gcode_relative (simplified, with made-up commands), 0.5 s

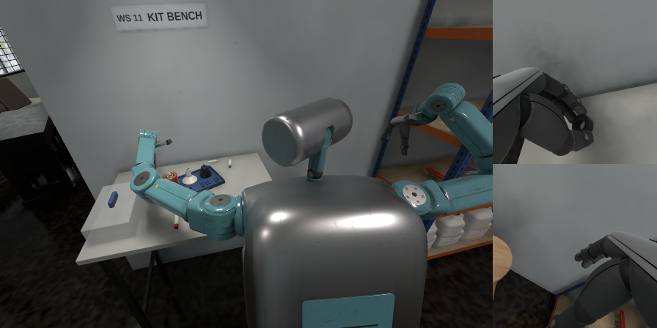R 415 -386 223, 0 0 -100, 100 0 0, 96, tips 15 -12 123, 21 106 124, 4 106 125. L 670 619 42, 0 0 -100, -73 -68 0, 21, tips 15 -29 124, 24 -64 126, 6 -65 125. Base. Camera -272 187 616, 85 -3 -53, -6 -100 -4

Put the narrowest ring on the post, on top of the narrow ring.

T2 G91 G1 X-4.6 Y-3.4 Z40.1 A0.0 B0.0 C0.0 S5.7
T2 M100 (thumb) -1.8 -0.3 -0.5
